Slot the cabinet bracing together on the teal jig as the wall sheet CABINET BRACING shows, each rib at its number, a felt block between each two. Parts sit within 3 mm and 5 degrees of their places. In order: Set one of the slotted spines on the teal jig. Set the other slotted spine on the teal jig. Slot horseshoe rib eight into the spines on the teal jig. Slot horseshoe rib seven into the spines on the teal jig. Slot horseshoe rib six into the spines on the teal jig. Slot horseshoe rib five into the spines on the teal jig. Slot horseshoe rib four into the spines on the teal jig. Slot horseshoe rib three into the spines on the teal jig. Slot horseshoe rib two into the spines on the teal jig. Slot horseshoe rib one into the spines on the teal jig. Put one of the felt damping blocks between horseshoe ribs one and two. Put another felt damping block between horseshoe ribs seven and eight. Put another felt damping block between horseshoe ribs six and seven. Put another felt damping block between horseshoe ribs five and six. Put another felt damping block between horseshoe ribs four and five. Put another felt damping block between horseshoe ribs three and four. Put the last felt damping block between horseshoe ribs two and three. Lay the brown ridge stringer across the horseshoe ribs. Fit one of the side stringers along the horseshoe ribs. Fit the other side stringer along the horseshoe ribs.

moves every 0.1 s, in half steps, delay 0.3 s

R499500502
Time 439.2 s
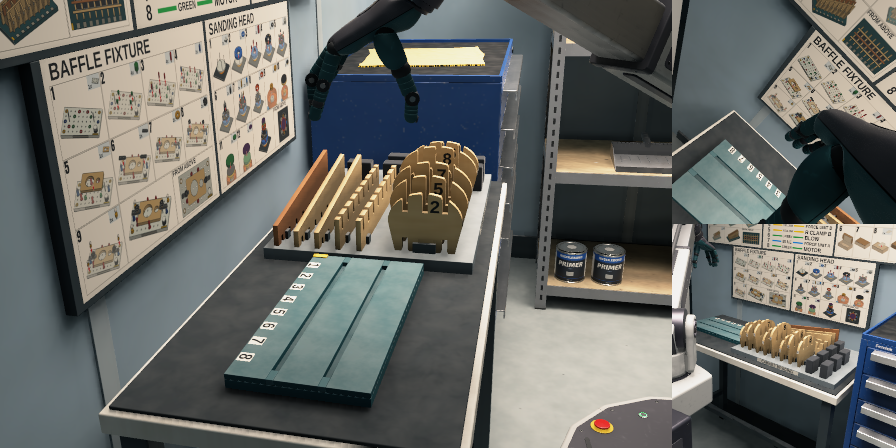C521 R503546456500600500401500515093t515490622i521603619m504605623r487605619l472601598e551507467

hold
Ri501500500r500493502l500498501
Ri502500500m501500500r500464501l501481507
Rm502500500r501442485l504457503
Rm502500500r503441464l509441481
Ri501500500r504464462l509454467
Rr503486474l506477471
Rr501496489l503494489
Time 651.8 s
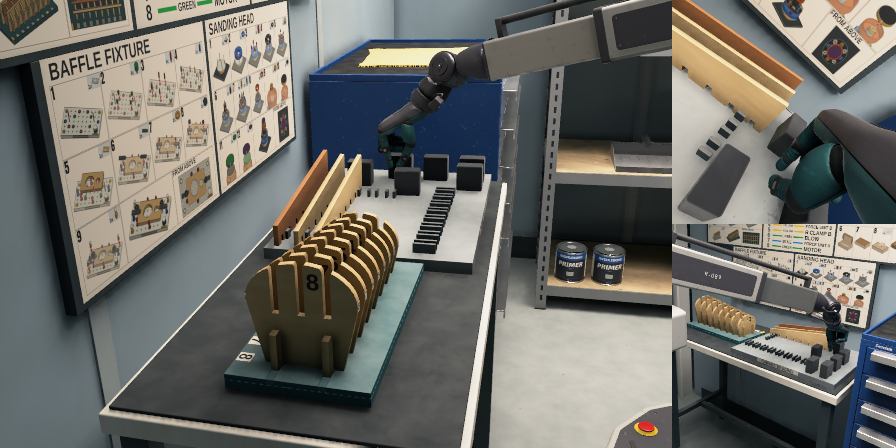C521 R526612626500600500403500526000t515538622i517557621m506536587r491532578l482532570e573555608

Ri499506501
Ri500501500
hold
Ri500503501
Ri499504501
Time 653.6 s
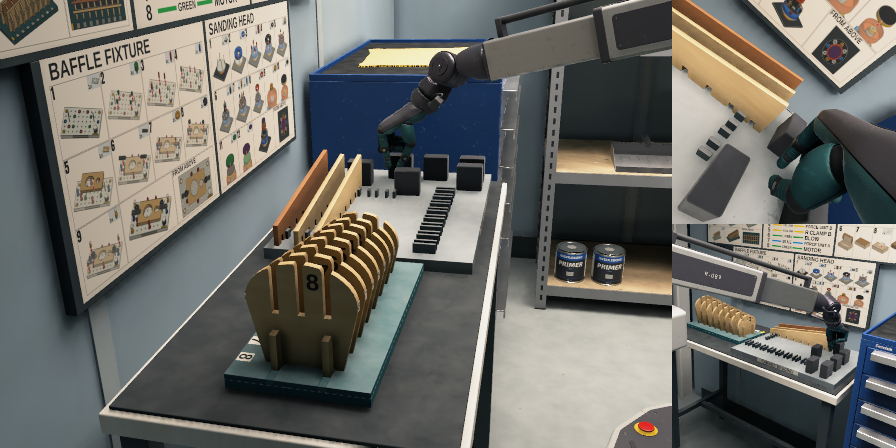C521 R526611626500600500403500526000t515536622i516562622m506536587r491532578l482532570e573554608

R509474480498496499500t500496500i499504501
R512486466498494499500t500499500i500501500
R512494457500494500500t500496500i499504501
R512500455500494500500t500498500i500502500
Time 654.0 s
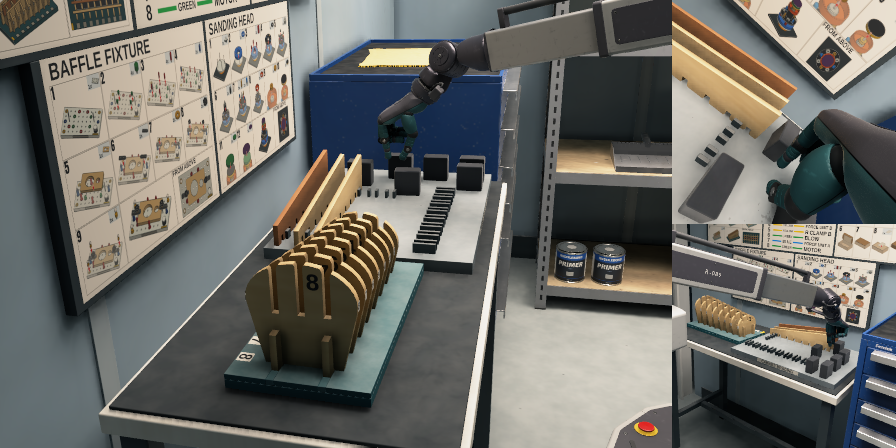C521 R526605625500600500403500526003t515532622i516563622m506536587r491532578l482532570e574549606

R513502460500494500500t500495500i499505500
R511502468500494500500t500493500i500507500
R506506481t500490500i500510500
R501510492t500489500i500511500
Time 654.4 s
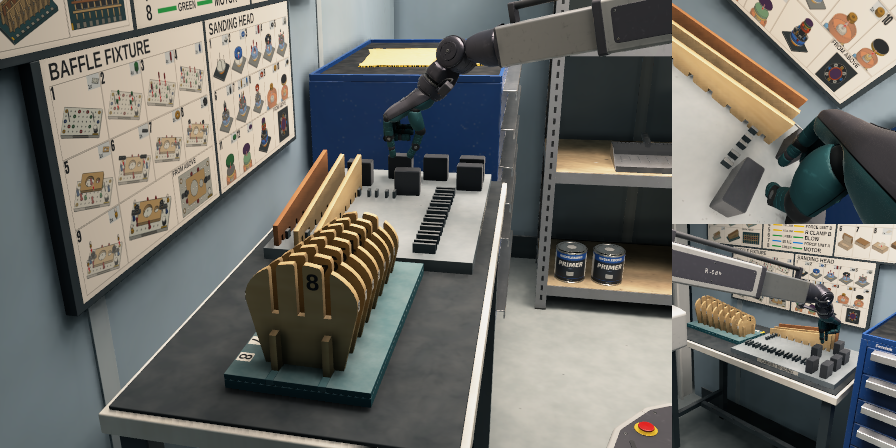C521 R529604616500600500402500521008t515528622i515567623m506536587r491532578l482532570e578548599

R499508497t500489500i500511500
Rt500489500i500511500
Rt500489500i500510499
hold
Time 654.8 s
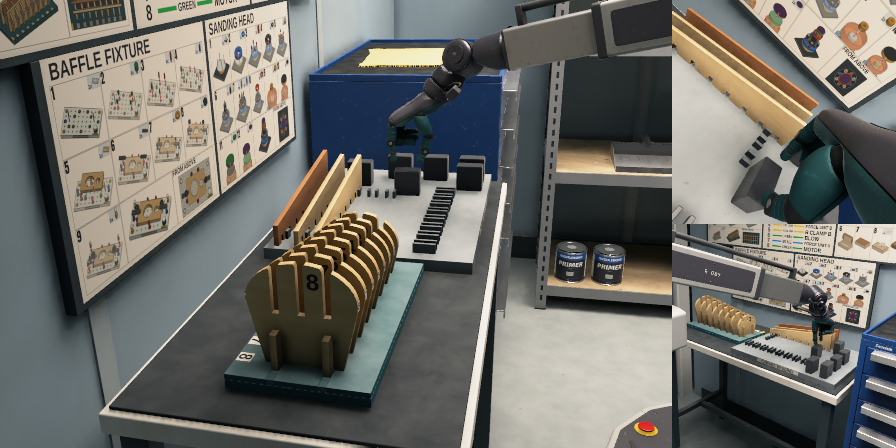C521 R531605612500600500402500519026t515517622i515579623m506536587r491532578l482532570e579549597

hold
R502508501
R502516501
R503520499
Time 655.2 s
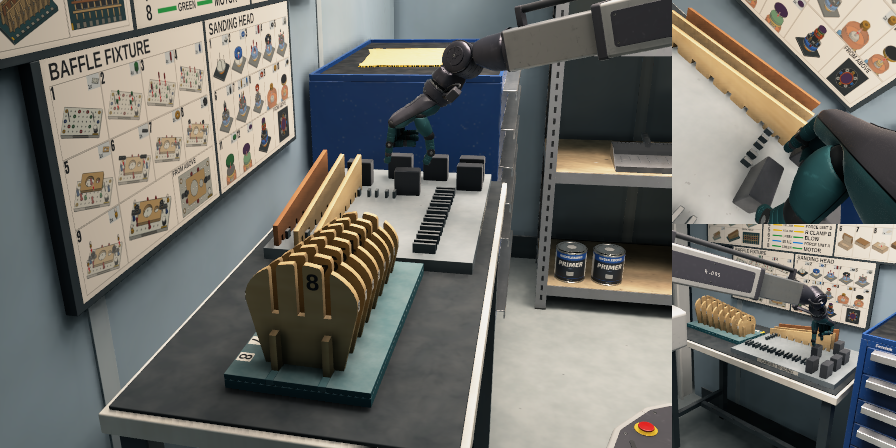C521 R531605612500600500402500519043t515505622i515590622m506536587r491532578l482532570e579549597

R501524498
R500520500
R497512501
hold
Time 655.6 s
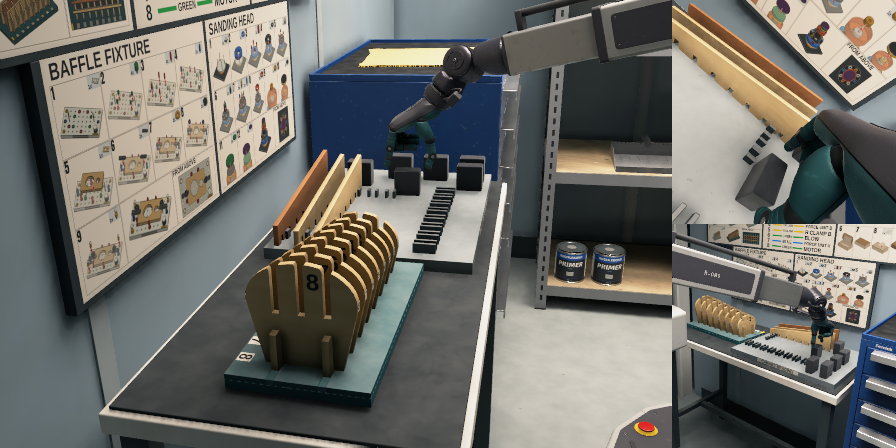C521 R531609612500600500402500519044t515504622i515590622m506536587r491532578l482532570e579553596

hold
hold
Rt500504500i500497501
Rt500506500i500495501
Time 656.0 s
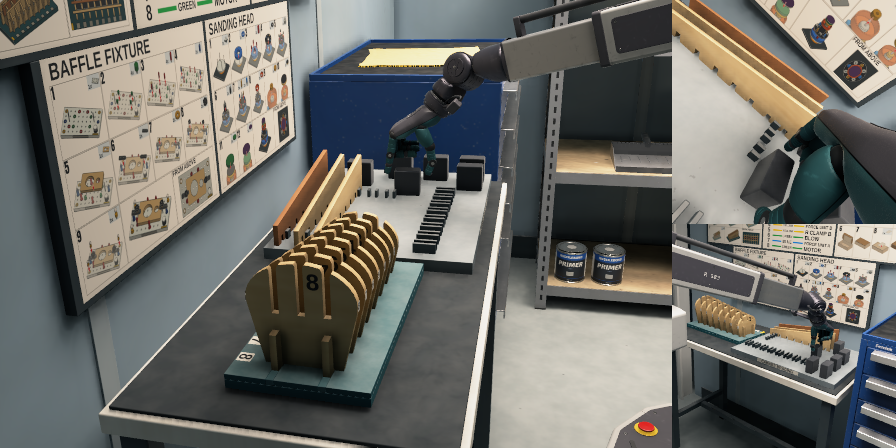C521 R531611612500600500402500519044t515505622i515590622m506536587r491532578l482532570e579554597

Rt500505500i500495501
Rt500502500i500495501
Ri500494500
hold
Rt500502500i499496500
Rt500503500i499494500
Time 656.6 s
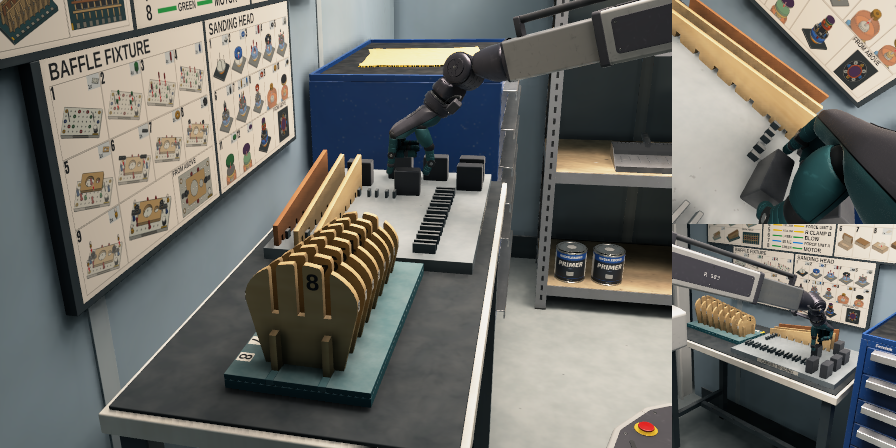C521 R531611612500600500402500519035t515510622i515584623m506536587r491532578l482532570e579554597

Rt500503500i500494500
Rt500501500i501500500
Rt501506499i501496500m500500499r500499498
Rt501513498i501489499m500498496r500499496l501499497
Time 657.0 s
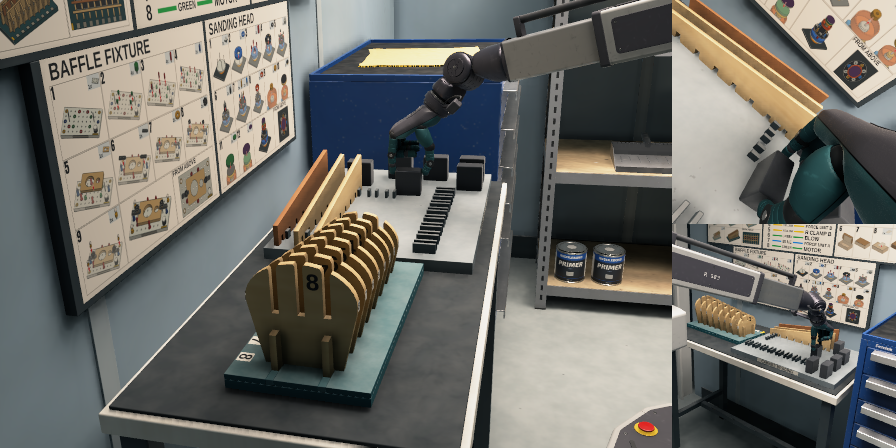C521 R531611612500600500402500519031t515511622i515578623m506536587r491532578l482532570e579554597

Rt501515498i501484499
Rm500498496r500499496l502499496
Rt501516497i501483498m500498496r500499496l502500496
Rm501499496r500499496l502500496
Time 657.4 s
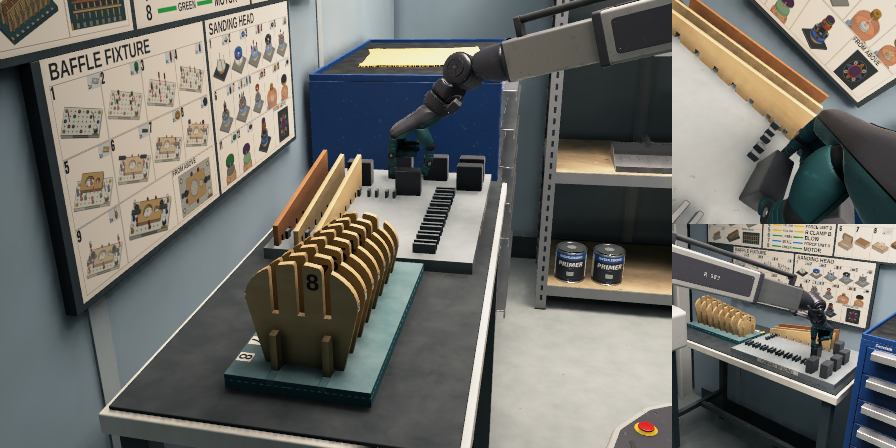C521 R531611612500600500402500519028t515513622i516578623m506535584r491531576l482532568e579554597

Rm501499496r500499496l501499496
Rm500499496r500499496l500499496
Rm500499496r500499496
R500496500m500499496r500499496l500500498
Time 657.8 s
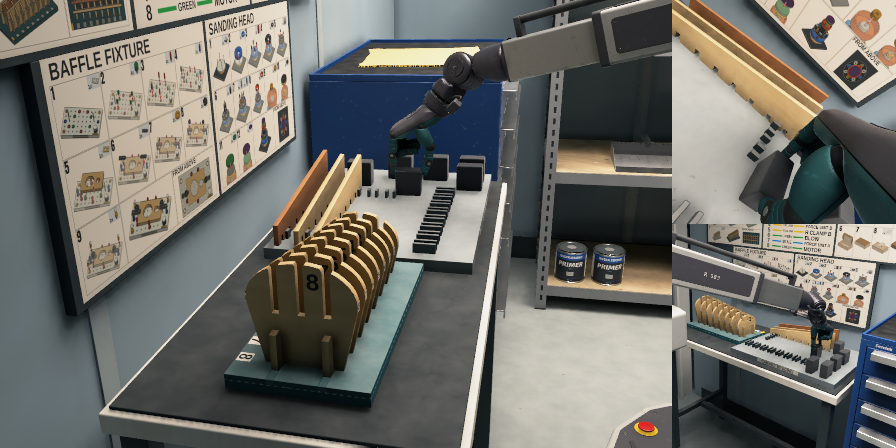C521 R531611612500600500402500519027t515514622i515577623m507533579r491530572l484531563e579554597

R500484500m500499496r500499496l500501498
R500470500
R498456499m500500497r500500496l500501499
R493450482
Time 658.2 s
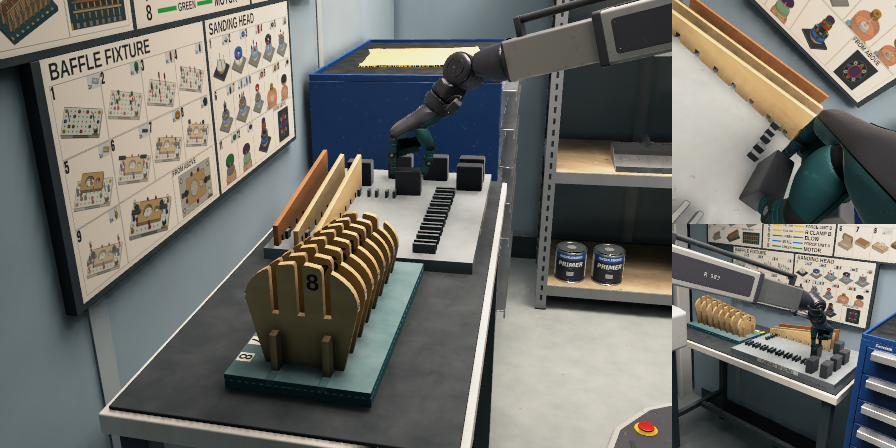C521 R531610612500600500402500519026t515514622i515577623m507532574r492528568l483530559e579553596

R481454453
R476462429500502500500
R474470413
R475476411498502499500
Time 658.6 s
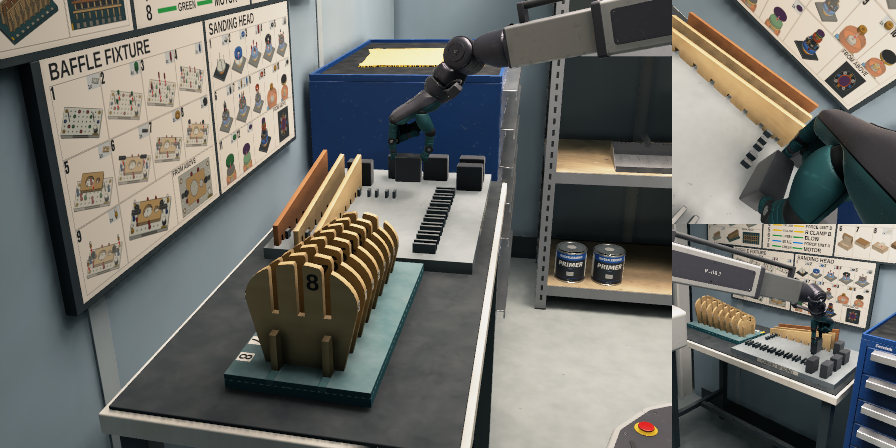C521 R530600608500600500402500519026t515514622i515577623m507532571r492528565l483531557e578544592

R474478413498502499500
R474478413500502500500
R472478412500502500500
R470478411499502502500
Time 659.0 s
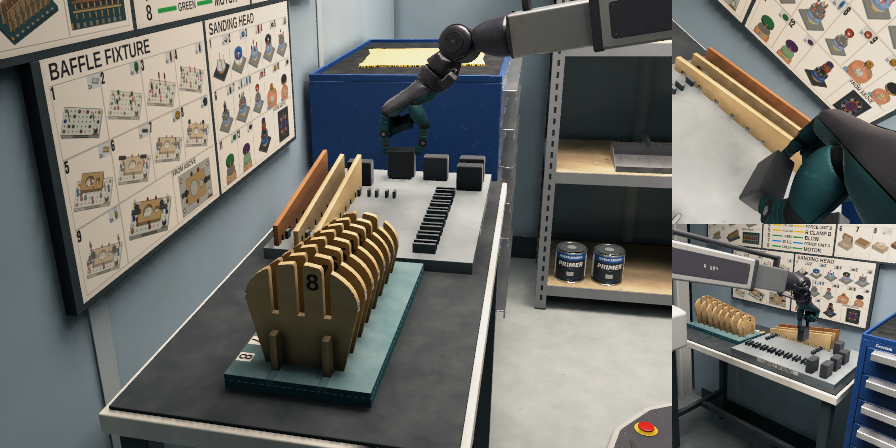C521 R525594590500600500402500521026t515514622i515577623m507532571r492528565l483531557e574539575

R471478414497502501500
R474476413498502499500
R472474412500502500500
R469474409
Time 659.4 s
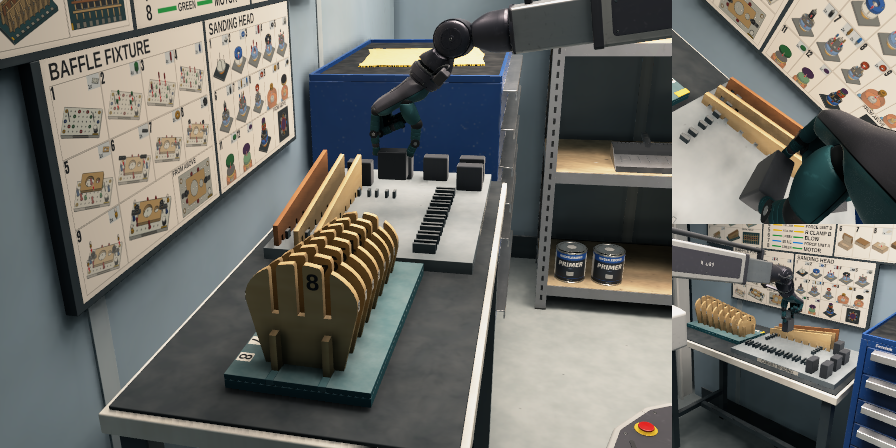C521 R519589570500600501403500522026t515514622i515577623m507532571r492528565l483531557e570535558

R468478411500502500500
R468478411
R473476415497502501500t500515497m500501499r500501498
R476476414
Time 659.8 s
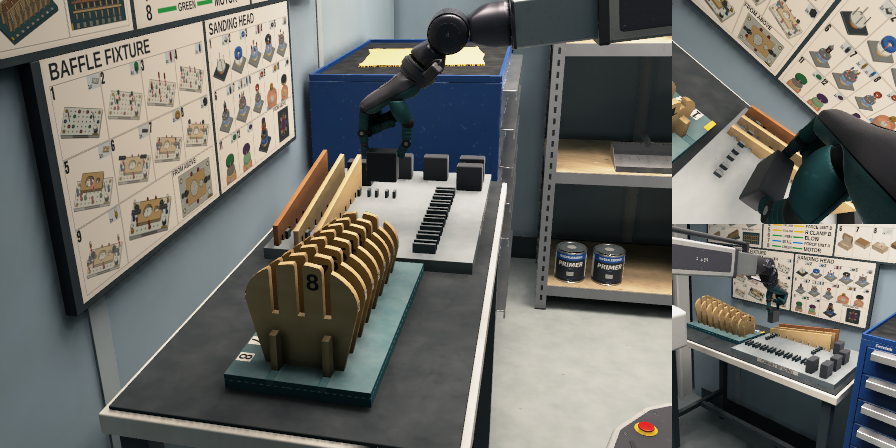C521 R513583550500600501403500524026t515514622i515577623m507532571r492528565l483531557e564530540

R475480411500502500500
R473484410
R473488410
R475492411
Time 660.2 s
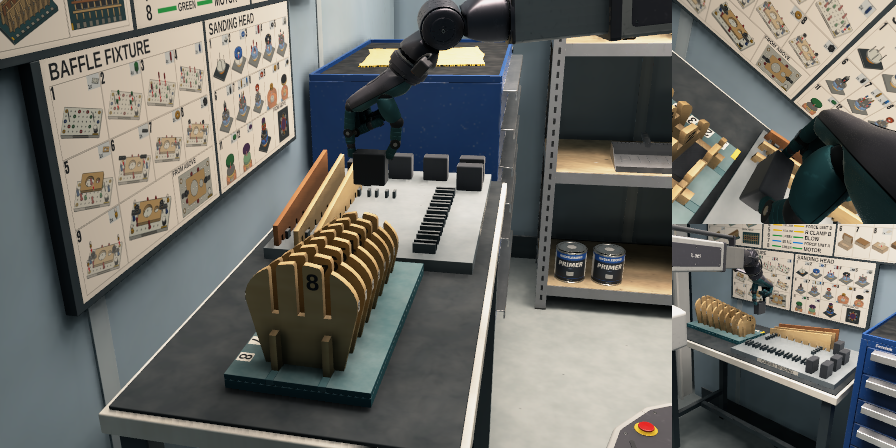C521 R507578530500600500403500526026t515514622i515577623m507533570r492529564l483531556e559526524

R474494413497500501500
R473496410
R472496412
R469494409
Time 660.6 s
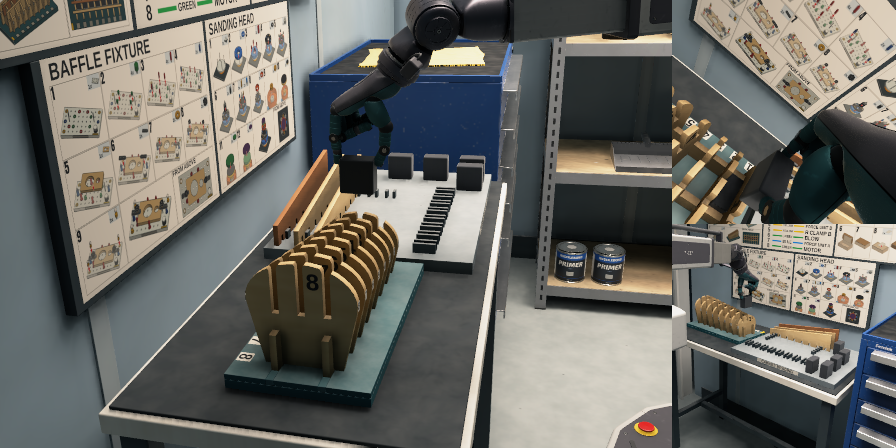C521 R501576509500600501404500526026t515514622i515577623m507533570r492529564l483531556e553524507

R471492410
R471492410
R473490415
R472490417
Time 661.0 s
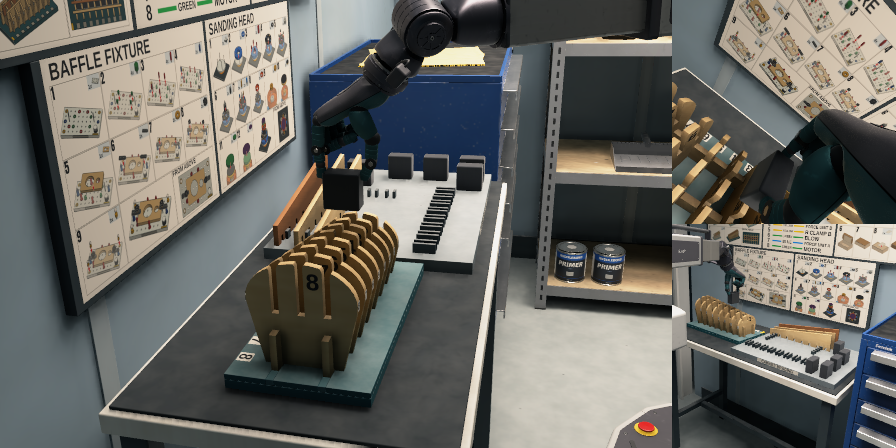C521 R495575489500600500404500527026t515514622i515577623m507533570r492529564l483531556e546523489

R470492416
R471494418
R479492432
R483494447
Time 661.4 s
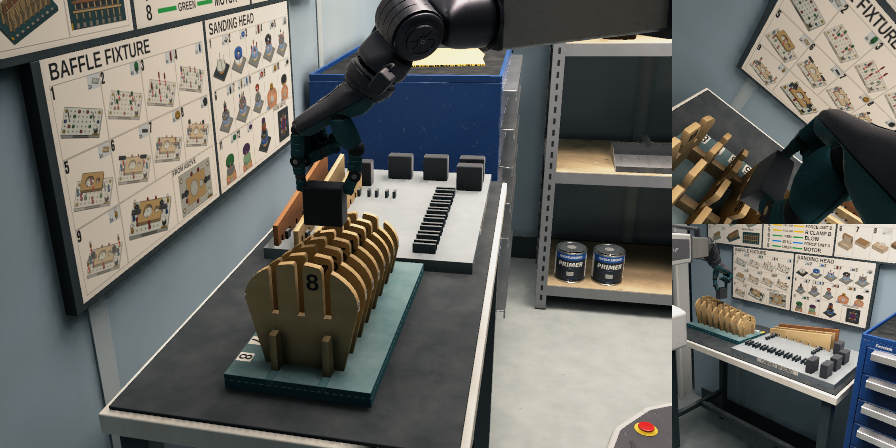C521 R489573469500600500404500527026t515514622i515577623m507533570r492529564l483531556e539522471

R488502462
R492508473
R496510483
R498508490
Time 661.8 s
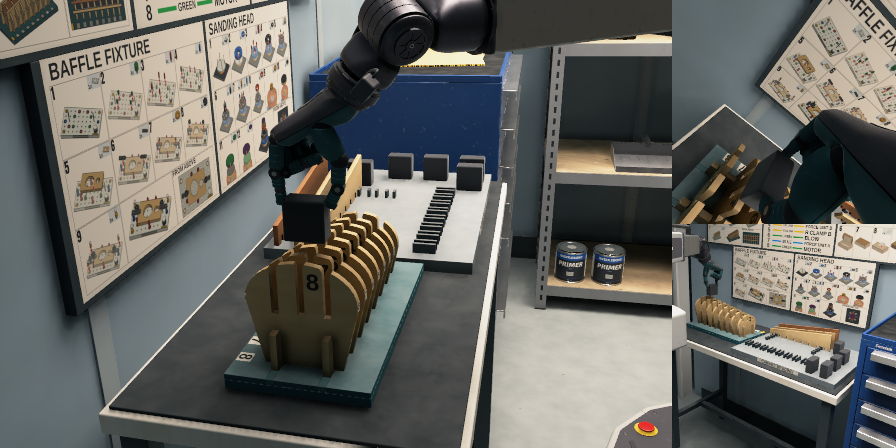C521 R484572454500600500404500527026t515514622i515577623m507533570r492529564l483531556e535521460

hold
hold
hold
hold
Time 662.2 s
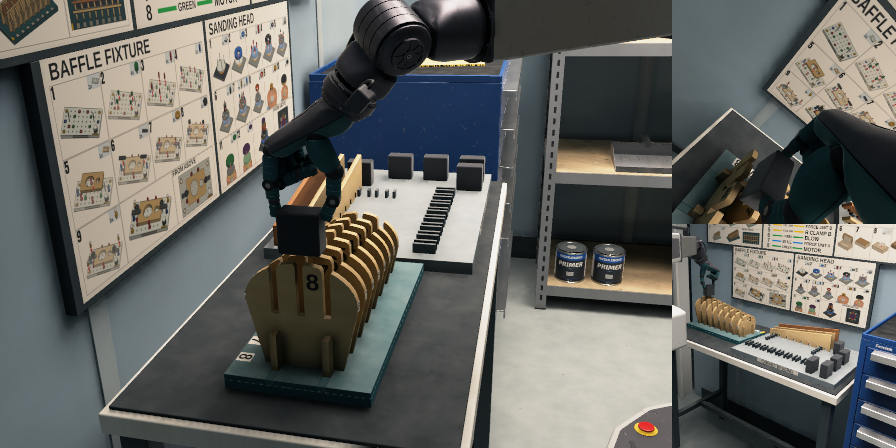C521 R483574451500600500404500526026t515514622i515577623m507533570r492529564l483531556e534523457

hold
R500500504
hold
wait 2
R498506504
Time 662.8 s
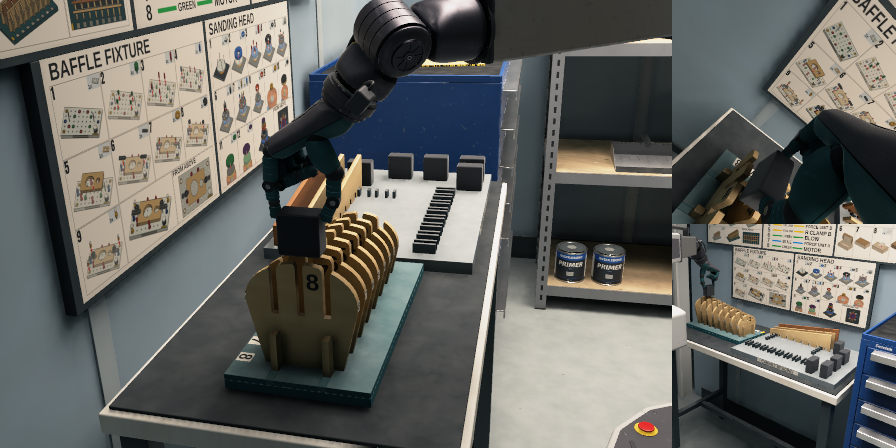C521 R484574451499600500404499526026t515514622i515577623m507533570r492529564l483531556e534523458

R500514504
R501524503
R500532500
R502540501
R503552503
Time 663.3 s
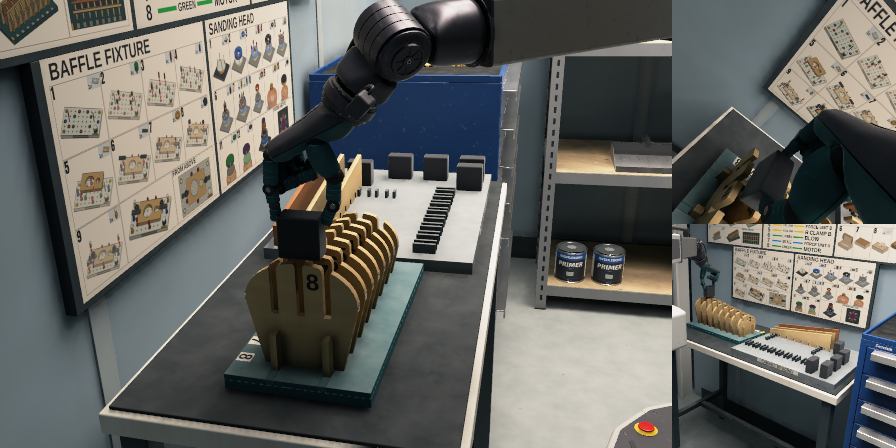C521 R484576451500600500404500526026t515514622i515577623m507533570r492529564l483531556e534526458

R502554505t498511499i502483498
R501546507
R503546508501500498500t497512498
R501554507t500514498i501485498
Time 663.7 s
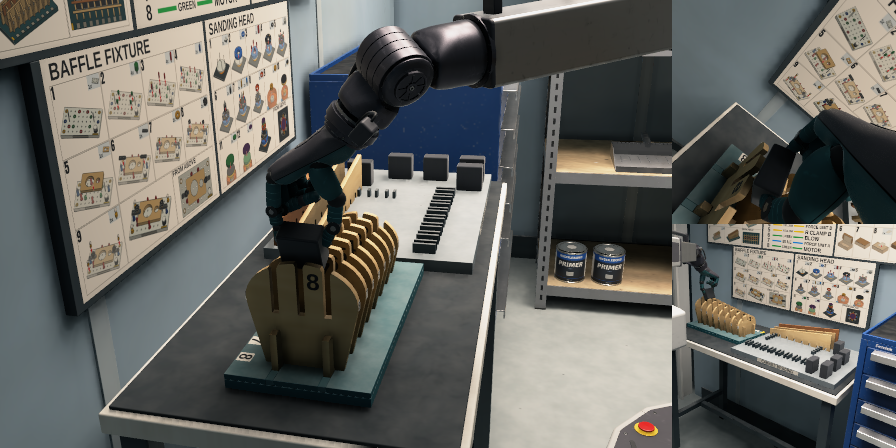C521 R484584450499600500403499526021t517517621i515575623m507533570r492529564l483531556e535533457

R500554504
R501548503
R501542503
R501544503
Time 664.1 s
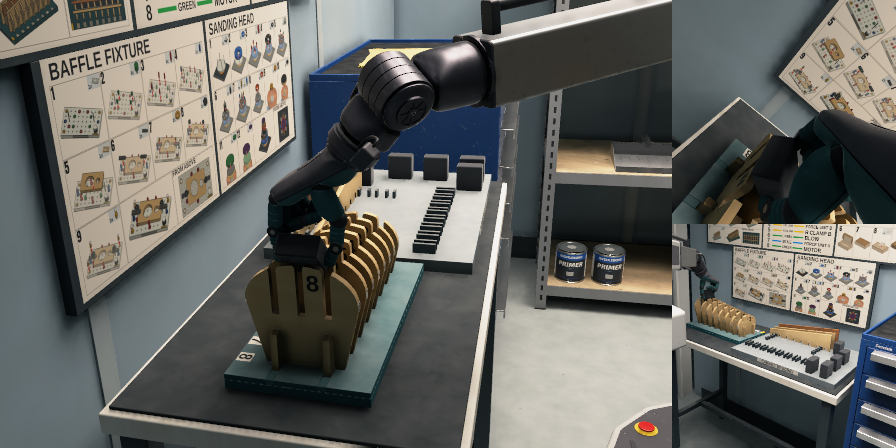C521 R484590451499600500403499526026t516515622i515578623m507533570r492529564l483531556e534538458

hold
hold
R502542501
hold
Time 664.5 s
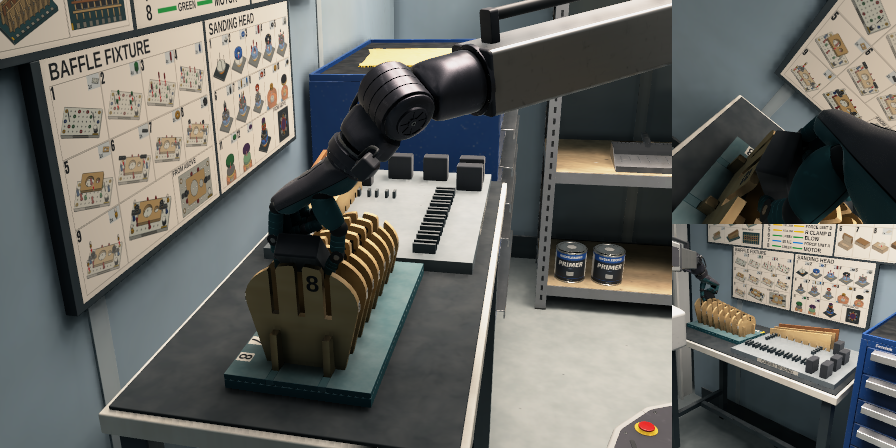C521 R484591451499600500403499526026t517514622i516578623m507533570r492529564l483531556e534539458

R500540500
R501524498
R503506497
R503492497
R503484499
R504484502
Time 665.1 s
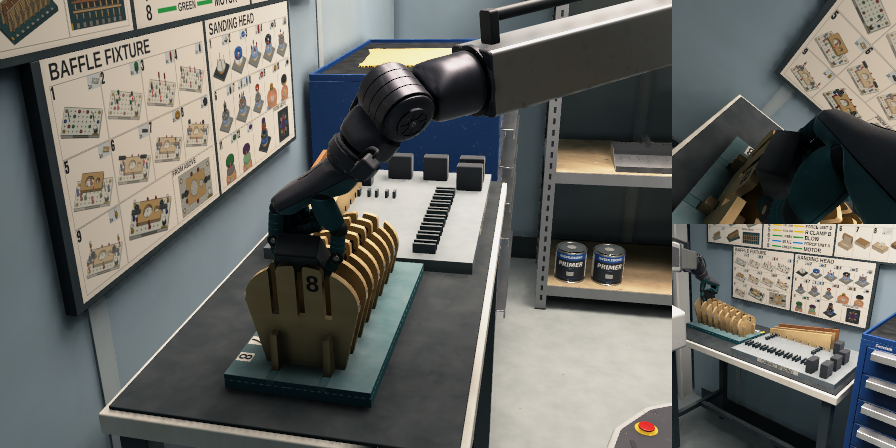C521 R484591451499600500404499526026t517514622i516578623m507533570r492529564l483531556e534538458

hold
hold
hold
R497486503
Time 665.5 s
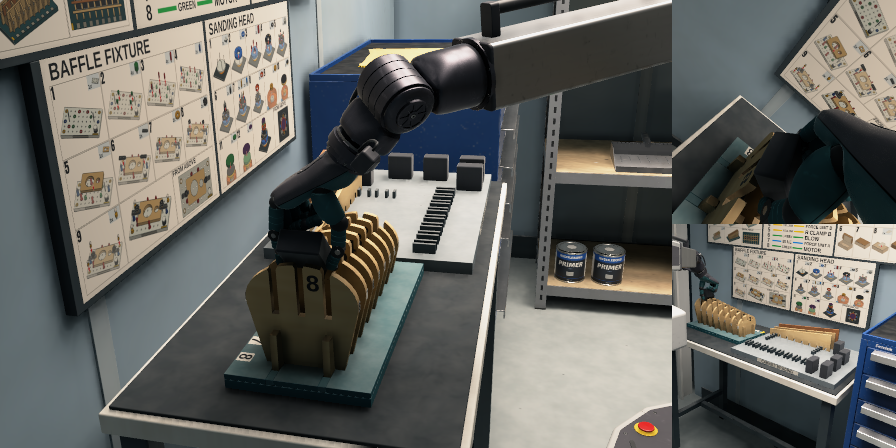C521 R485589451500600500403500526027t516513622i515577623m507533570r492529564l483531556e535536457

R498472504
R501462507
R505460515
R513468540
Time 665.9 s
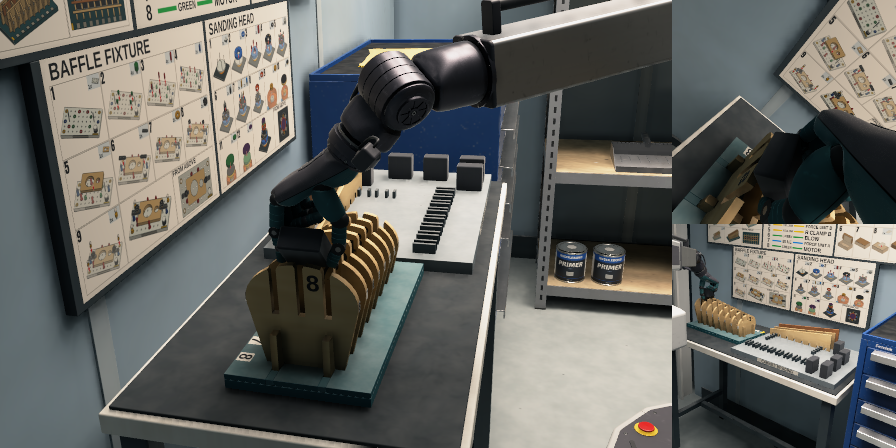C521 R484586451500600500403500526027t516513622i515577623m507533570r492529564l483531556e535533458

R520480567
R523494579
R523502584
R527504585
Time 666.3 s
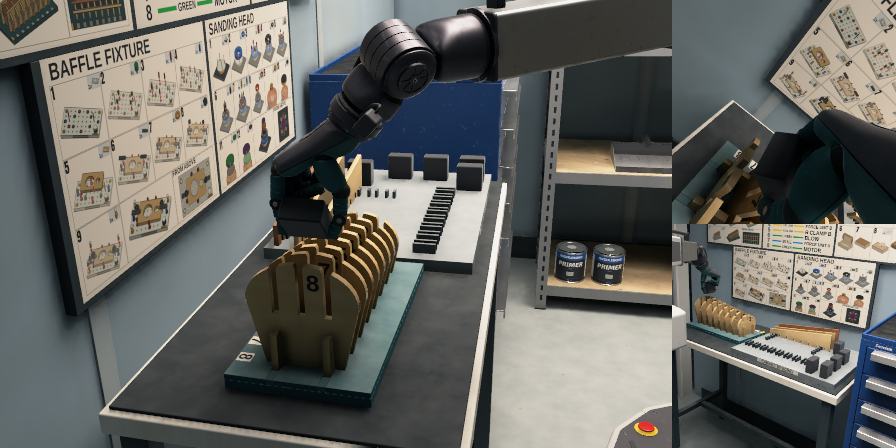C521 R487579457500600500403500526027t516513622i515577623m507533570r492529564l483531556e538527465

R530506589
R527506590
R523506590
R521506589
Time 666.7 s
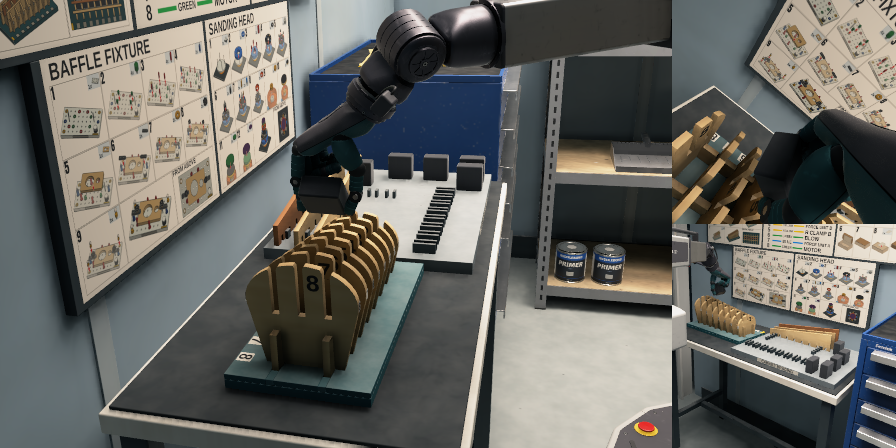C521 R492579476500600500403500526027t516513622i515577623m507533570r492529564l483531556e545528482

R521506589
R521506589
R521508589
R523508585
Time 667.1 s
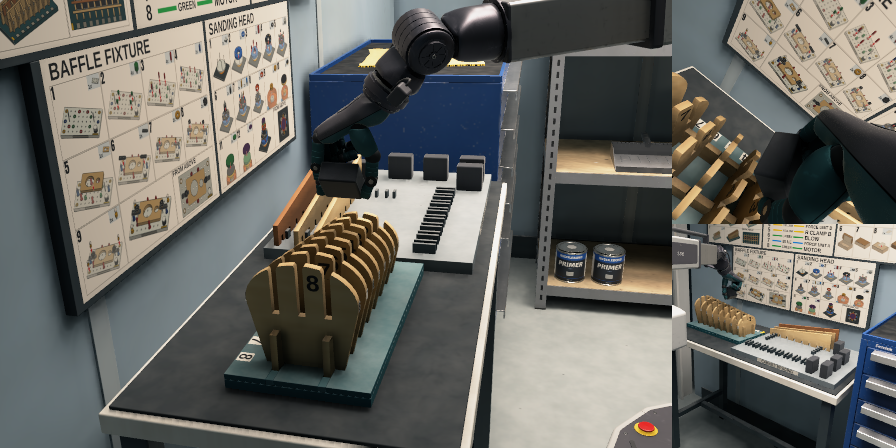C521 R498581495500600500403500526027t516513622i515577623m507533570r492529564l483531556e551529499

R524508582
R524512582493500501500t502517497
R521518578486500503500
R519524573481500505500
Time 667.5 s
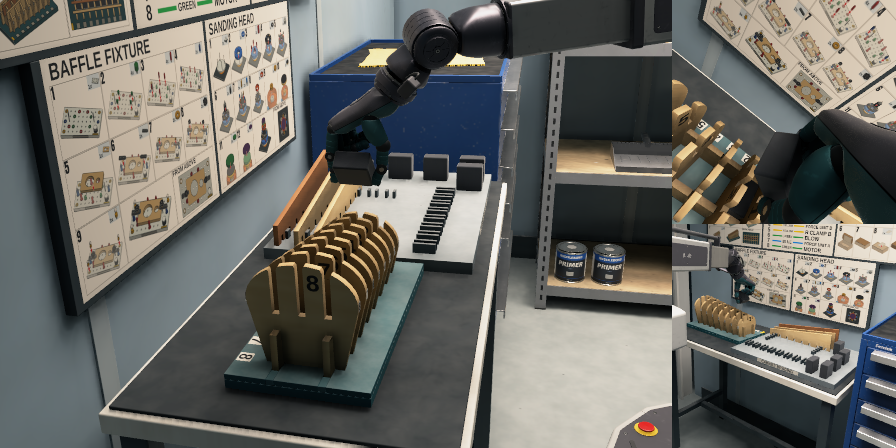C521 R502582514500600500403500526027t516513622i515577623m507533570r492529564l483531556e556530515

R518528566476502505500
R520532567472502505500
R519532569469500506500
R517530568471500507500
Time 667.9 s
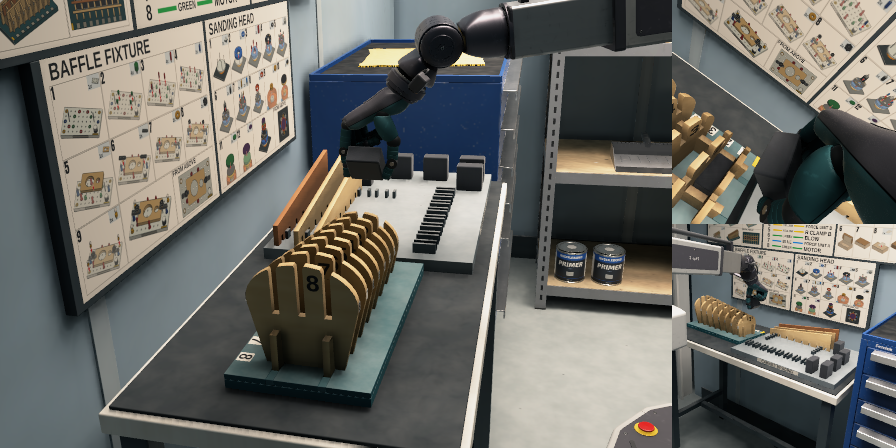C521 R507587530497599488403500526027t517513622i515577623m507533570r492529564l483531556e562535533

R517530568472500505500
R517532568472500505500
R518532571471500507500
R521534569472500505500
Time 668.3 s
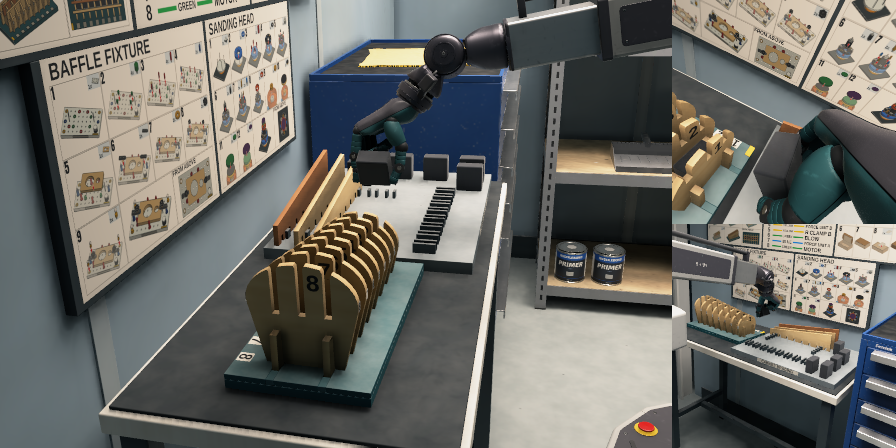C521 R511593544492594467403501526027t517513622i515577623m507533570r492529564l483531556e567543554

R523536568472500505500
R520536565472500505500
R517538562472502505500
R513542547481502503500
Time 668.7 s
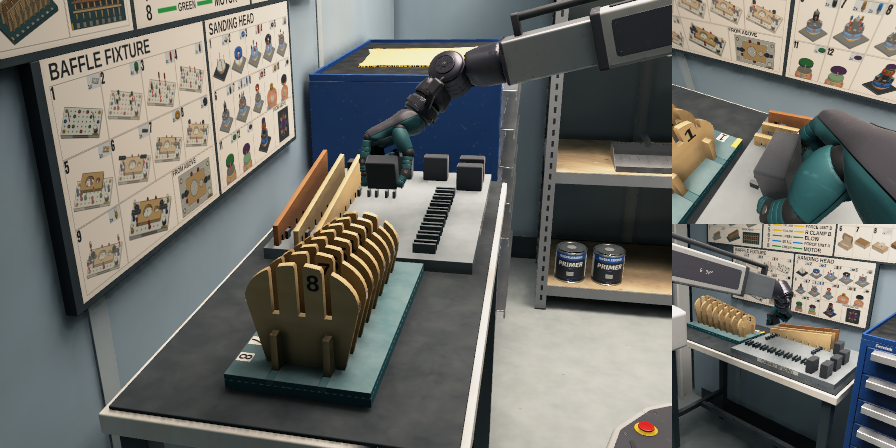C521 R515600558488584447403503525027t517513622i515577623m507533570r492529564l483531556e572554574

R507548529493500501500
R505548515
R501542509
R500532506
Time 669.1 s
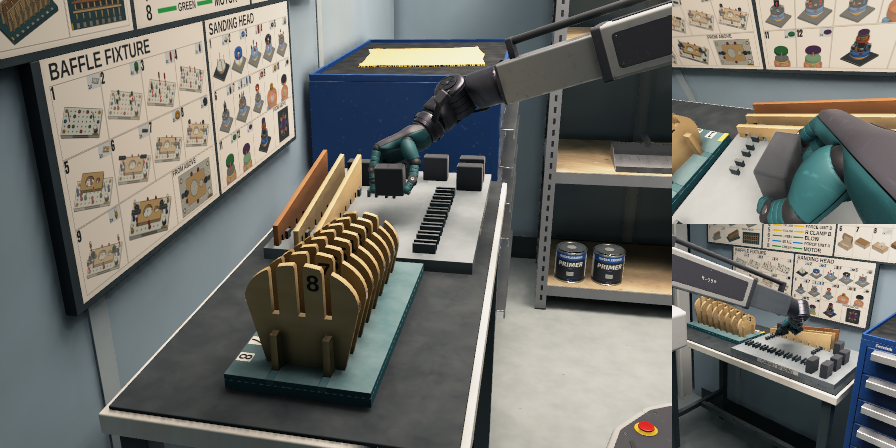C521 R519609569485573434403504525027t517513622i515577623m507533570r492529564l483531556e574566587

R500522504
hold
hold
hold
